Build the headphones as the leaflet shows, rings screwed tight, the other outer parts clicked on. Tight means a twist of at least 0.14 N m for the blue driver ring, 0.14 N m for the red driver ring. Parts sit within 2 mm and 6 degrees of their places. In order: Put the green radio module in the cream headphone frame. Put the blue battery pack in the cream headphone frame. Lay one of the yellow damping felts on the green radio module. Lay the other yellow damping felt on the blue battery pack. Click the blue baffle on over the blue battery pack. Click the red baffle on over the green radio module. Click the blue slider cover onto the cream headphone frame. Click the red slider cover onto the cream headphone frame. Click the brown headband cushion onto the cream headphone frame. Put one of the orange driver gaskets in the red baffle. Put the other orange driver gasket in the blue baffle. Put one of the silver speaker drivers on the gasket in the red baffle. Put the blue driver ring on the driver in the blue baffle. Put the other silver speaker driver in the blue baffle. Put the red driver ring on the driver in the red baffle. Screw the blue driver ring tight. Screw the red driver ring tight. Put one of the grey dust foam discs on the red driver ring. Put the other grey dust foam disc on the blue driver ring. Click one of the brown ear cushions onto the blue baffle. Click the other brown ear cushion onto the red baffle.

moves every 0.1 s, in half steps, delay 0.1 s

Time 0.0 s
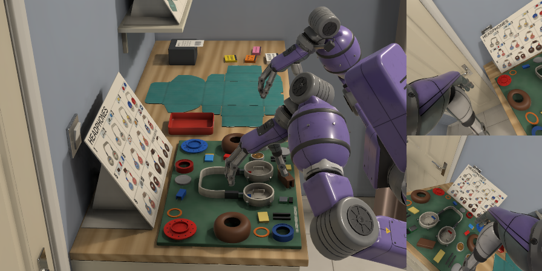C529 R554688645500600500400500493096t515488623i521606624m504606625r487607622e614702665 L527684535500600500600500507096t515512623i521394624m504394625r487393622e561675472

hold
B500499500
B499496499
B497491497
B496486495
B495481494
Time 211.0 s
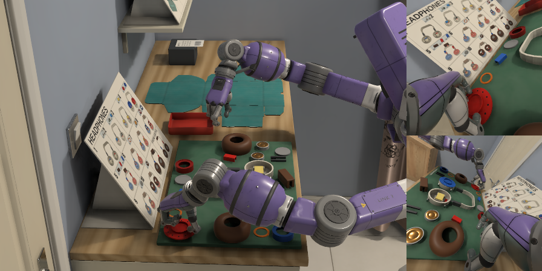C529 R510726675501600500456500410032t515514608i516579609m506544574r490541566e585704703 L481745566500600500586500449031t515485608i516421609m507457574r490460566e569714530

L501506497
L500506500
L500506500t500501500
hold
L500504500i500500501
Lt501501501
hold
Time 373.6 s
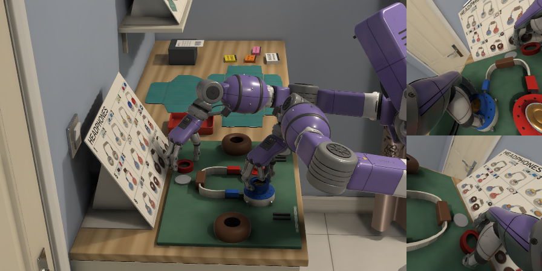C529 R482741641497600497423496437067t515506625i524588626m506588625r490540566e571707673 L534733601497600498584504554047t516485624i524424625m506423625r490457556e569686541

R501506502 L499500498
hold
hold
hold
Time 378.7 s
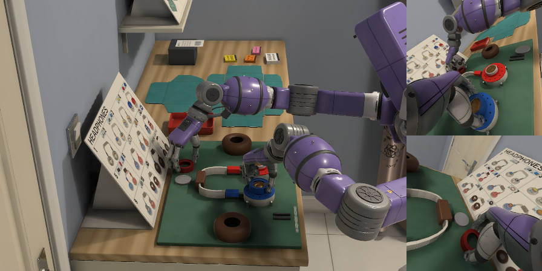C529 R482742640497600497423496437047t515515624i524577625m506577625r490542556e571708673 L534734601497600503567504426047t515485624i524424625m506423625r490457556e580695513

L500502500500540500500
L499502498500540500500
L500502500499538498500
L500504500499540498500
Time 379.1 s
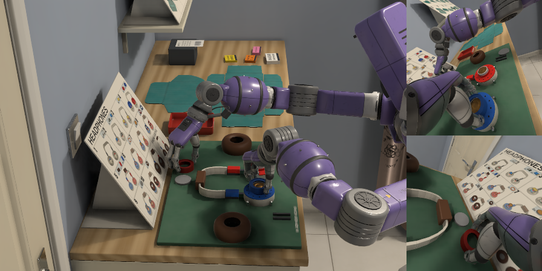C529 R482742641497600497423496437047t515515624i524577625m506577625r490542556e571708673 L534734601498600503544504410047t515485624i524424625m506423625r490457556e580698512

L500502500500540500500
L499502498500540500500
L499504498500538500500
L500502500500538500500
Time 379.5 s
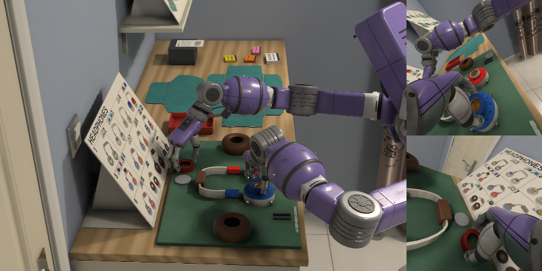C529 R482742641497600497423496437047t515515624i524577625m506577625r490542556e571708673 L534734601499600504517504402047t515485624i524424625m506423625r490457556e578702515

L500502500500538500500
L499502498499540498500
L499504498499540498500
L500502500498540501500
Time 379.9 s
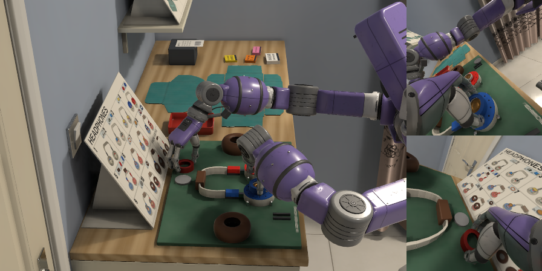C529 R482742641497600497423496437047t515515624i524577625m506577625r490542556e571708673 L534735600501600504489504401047t515485624i524424625m506423625r490457556e574704519

L500502500498538501500
L498502501500538500500
L497504499500540500500
L499502498500534500500
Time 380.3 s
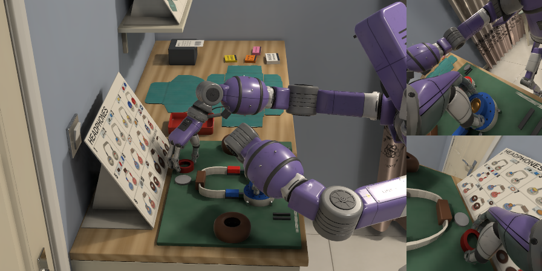C529 R482742640497600497423496437047t515515624i524577625m506577625r490542556e571708673 L534735600501600504462504408047t516485624i524424625m506423625r490457556e571706526

L500502500
hold
L500502500498500501500
hold
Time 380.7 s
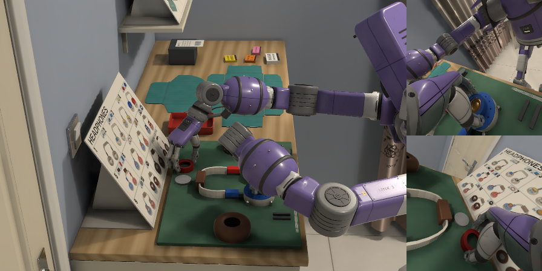C529 R481742640497600497423496437047t515515624i524577625m506577625r490542556e571708673 L534735600502600504451504413047t515485624i524424625m506423625r490457556e569706530

hold
Rt499515498m500491498r500501500 L500500500500500500500t501491499i500504500m500505499
Lt500498500i500501500m500501500
L500502500t500501500i500499500m500499500
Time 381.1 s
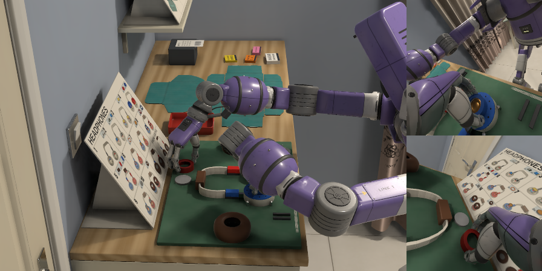C529 R481742641497600497423496437047t515515624i524577625m506577625r490543556e571708673 L534735600501600504451504413047t516485624i524424625m506423625r490457556e569706530

Lt500501500i500498500m500498500
Lt500502500i500498500m500498500
Lt500502500i500497500m500497500
Rt502515498 Lt500507500i500492500m500493500r500501503
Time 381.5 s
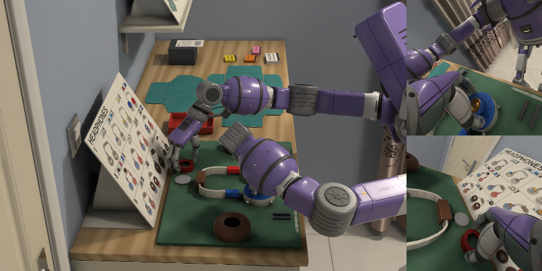C529 R481742641497600497423496437047t514515624i524577625m506577625r490543556e571708673 L534735600502600503451504413052t516488624i524422625m506421625r490457556e569706530

Lt500505500i500492500m500493500r500501505
Lr500501505
Lr500501506
Lr500501505
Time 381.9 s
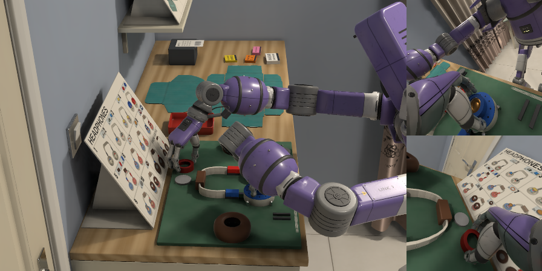C529 R481742641497600497423496437047t515515624i524577625m506577625r490543556e571708673 L534735600502600503451504413064t515493624i524414625m507414625r490458561e569706530

Lr500501504
L498498501500494500500
L498498501500480500500r500501501
L500500500500466500500
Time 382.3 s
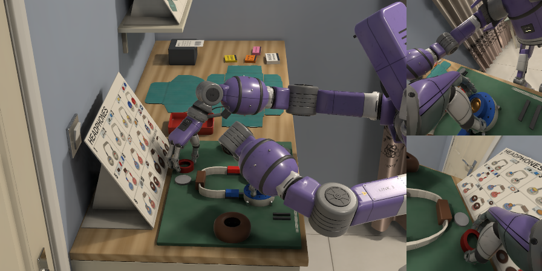C529 R481742641497600497423496437047t515515624i524577625m506577625r490543556e571708673 L534735600501600503454504411065t515493624i524414625m507414625r490460565e569706530

L502500499500462500500r500500501
L500500500500460500500
L500500500500462500500
L500500500502462499500e516492472
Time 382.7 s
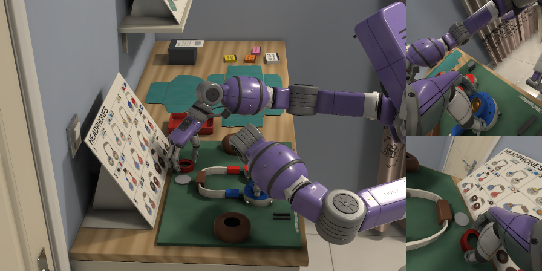C529 R482742640497600497423496437047t515515624i524577625m506577625r490543556e571708673 L534735600501600503480503402065t515493624i524414625m507414625r490460566e572706524

L500500500502462499500
L500500500500462500500
L501500502500462500500
L501500502500460500500
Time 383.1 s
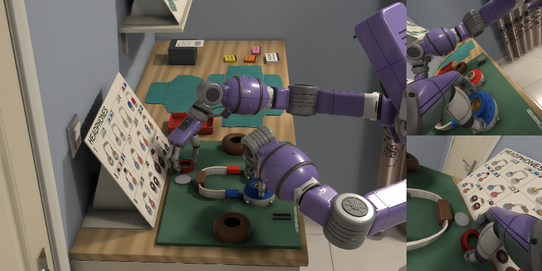C529 R482742640497600497423496437047t515515624i524577625m506577625r490543556e571708673 L534735600500600503507503400065t515493624i524414625m507414625r490460566e575705518

L502500499500462500500
L500500500500462500500e515480482
L500500500500462500500
L500498500501462502500
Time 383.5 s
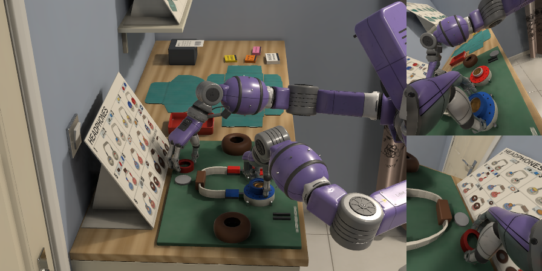C529 R481742641497600497423496437047t515515624i524577625m506577625r490543556e571708673 L534734601499600503535503406065t515493624i524414625m507414625r490460566e578702514

L500502500500462500500
L500498500500460500500
L501500502500462500500
L498500501500462500500
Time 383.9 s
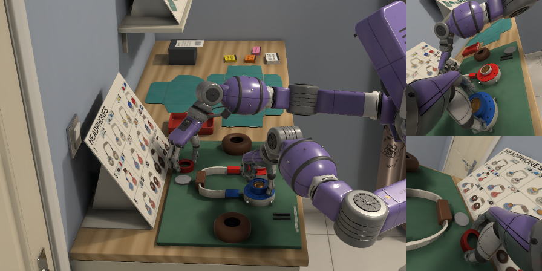C529 R481742641497600497423496437047t515515624i524577625m506577625r490543556e571707673 L534735601498600503559503419065t515493624i524414625m507414625r490460566e580699512

L498500501500462500500
L500502500500462500500
L501500502500462500500e497480509
L500500500500460500500
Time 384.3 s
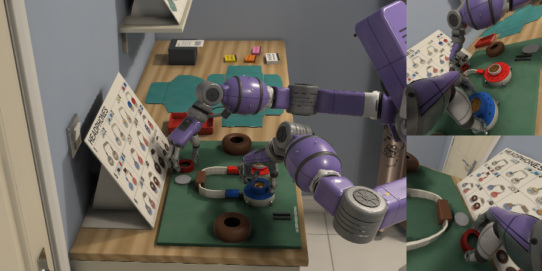C529 R481742641497600497423496437047t515515624i524577625m506577625r490543556e571707673 L534735601497600502579504438065t515493624i524414625m507414625r490460566e579697513

Ri500493500 L500500500500462500500
L500496500501462502500
L500500500500462500500
L501500502500462500500
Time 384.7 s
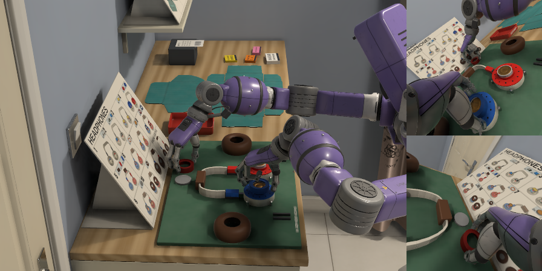C529 R481742641497600497423496437047t515515624i524577626m506577625r490543556e571708673 L534735601496600502593504463065t515493624i524414625m507414625r490460566e578694516

L501502502500462500500
L501502502498460501500
L500500500498460501500
L500500500500462500500
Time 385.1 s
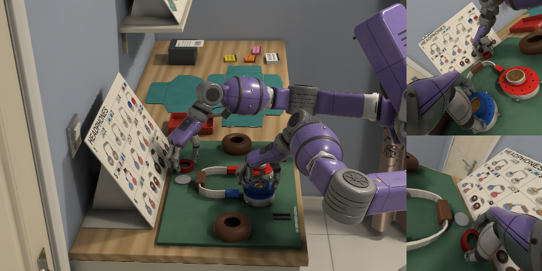C529 R481742641497600497423496437047t515515624i524577626m506577625r490543556e571708673 L534735601496600500599504490065t515493624i524414625m506414625r490460566e575692522

L500500500500462500500e486484534
L498500501499462498500
L498498501500462500500
L500502500500462500500
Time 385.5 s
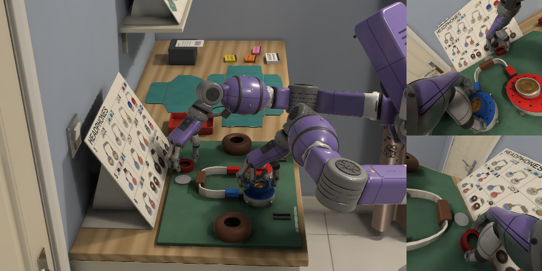C529 R482742641497600497423496437047t515515624i524577626m506577625r490543556e571708673 L534735601496600500598504518065t515493624i524414625m506414625r490460566e572689529

L500500500498462501500e489486537
L500500500497462499500e494474538
L500500500500464500500e498466539
L500500500500468500500e500470532
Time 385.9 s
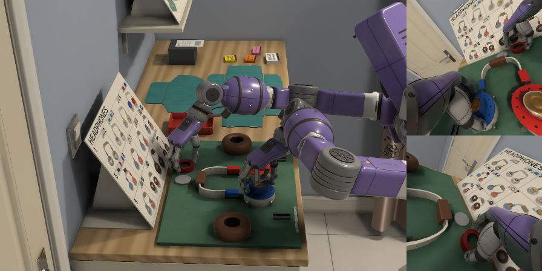C529 R481742641497600497423496437047t515515624i525577626m506577625r490543556e571708673 L534735601497600498590504544065t515493624i524414625m506414625r490460566e570686537

L500500500500482500500
hold
hold
hold
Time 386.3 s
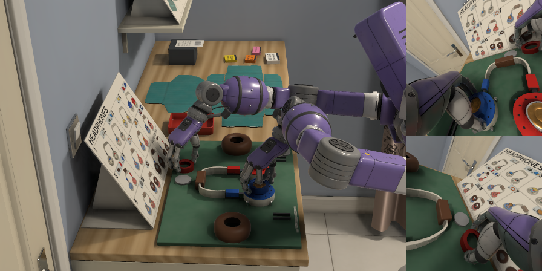C529 R481742641497600497423496437047t515515624i525577626m506577625r490543556e571708673 L534735601497600498584504554065t515493624i524414625m507414625r490460566e570682541

hold
Lt500495500i500504500m500504500
Li500505500m500505500
Li500505500m500505500
Lt499496500i500505500m500505500
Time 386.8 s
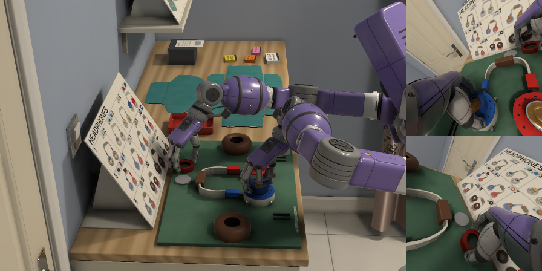C529 R481742641497600497423496437047t515515624i525577626m506577625r490543556e571708673 L534735601497600498584504554057t516489624i524417625m506417625r490460566e570683541

Lt499496500i500505500m500505500
Lt500496500i500505500m500505500
Lt500501500i500505500m500502500
Lt500496500i500502500m500502500r500500499
L500502500t501488499i499504500m500505499r500500497
L500504500t501481497i499507499m500508498
L500504500i499508499r500500497
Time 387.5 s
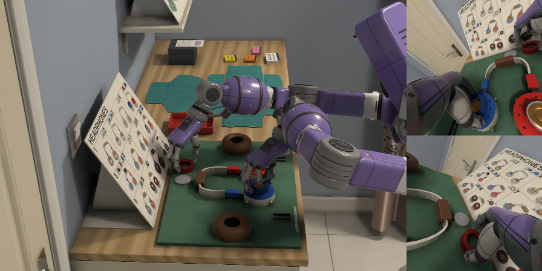C529 R481742641497600497423496437047t515515624i525577626m506577625r490543556e571708673 L534735601497600498584504554049t515486625i524422626m506422626r490460565e570683541

L500504500t501482497i499510498m500510498r500500497
Lr500500497
Rt502515498i498493499m500491497 Lr500500497
Lr500500497
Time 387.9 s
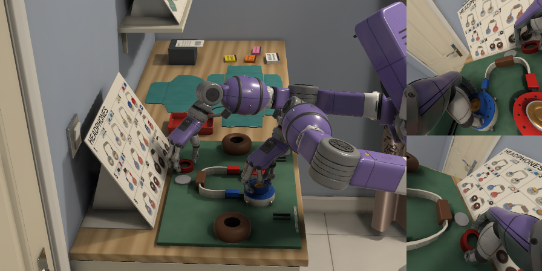C529 R482742641497600497423496437047t515515624i525577626m506577625r490543556e571708673 L534735601496600498584504554047t515485624i524423625m507423625r490460561e570683541

hold
Lt502482497r500499497
hold
L500502500500506500500
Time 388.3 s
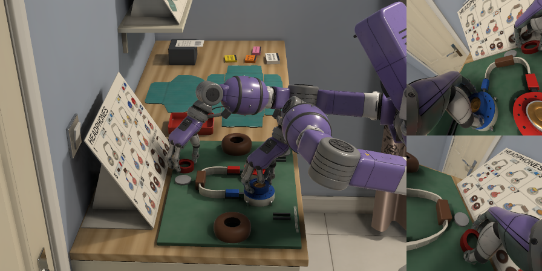C529 R482742641497600497423496437047t516514624i524577626m506576625r490543556e571708673 L534735601497600498584504554047t515485624i524423625m507423625r490459557e570683541

L500502500500520500500r500499499
L500502500500534500500
L500502500500538500500
L500504500500540500500
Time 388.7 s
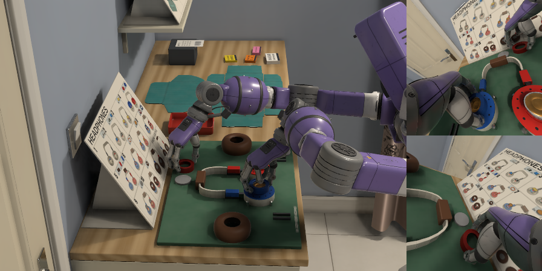C529 R482742640497600497423496437047t516514624i524577626m506576625r490543556e571708673 L534735601496600499592504539047t515485624i524423625m507423625r490458556e570683537

Rt499515498 L501502502500540500500
L501502502500540500500
L500502500500540500500
L500502500500540500500
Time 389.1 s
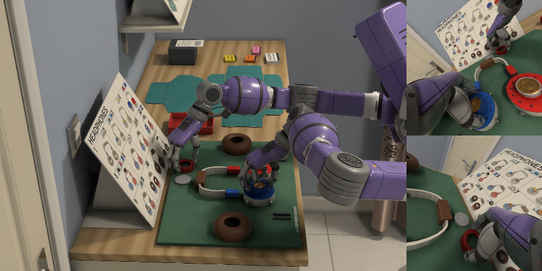C529 R482742640497600497423496437047t515514624i524576626m506576625r490543556e571708673 L534735601496600499599504512047t515485624i524423625m506423625r490458556e573685530

L500502500500540500500
L502502499502540499500
L502502499502540499500
L501504502500540500500t500482497r499499500
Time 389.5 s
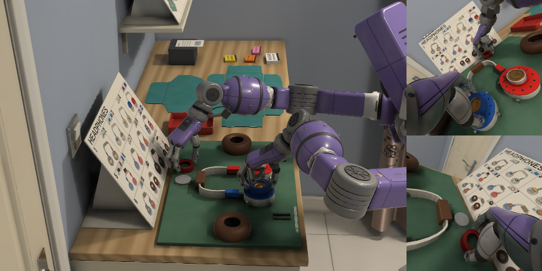C529 R481742641497600497423496437047t515514624i524576626m506576625r490543556e571708673 L534735601496600501599504484047t516485624i524423625m506423625r490458556e575688522

L501502502500540500500
R500500500 L500502500499538498500
L500502500499538498500
L502502499500540500500
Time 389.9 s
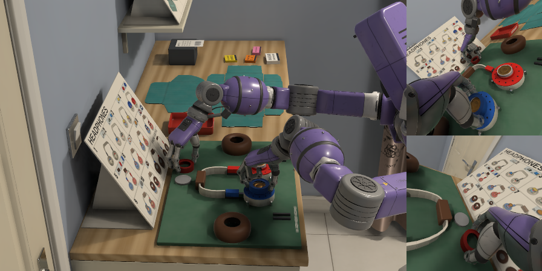C529 R482742640497600497423496437047t515514624i524576626m506576625r490543556e571708673 L534735601497600501590503457047t515485624i524423625m506423625r489457556e578692517

L502504499502540499500
L502502499502540499500
L500502500500538500500
L500504500500538500500
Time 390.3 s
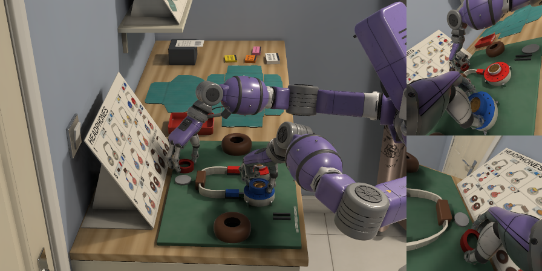C529 R481742640497600497423496437047t515514624i524576626m506576625r490543556e571708673 L534735601497600502574504433047t514485624i524423625m506423625r489457556e580695513

L500502500499538498500
L500502500499540498500
L502504499500540500500
L502504499502538499500
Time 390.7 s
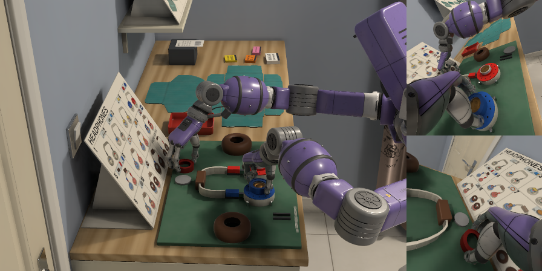C529 R481742640497600497423496437047t515514624i524576626m506576625r490543556e571708673 L534735601498600503552504415047t514485624i524423625m506423625r489457556e580698512

L500502500499538498500
L500502500499540498500
L500502500499540498500
L502504499500538500500
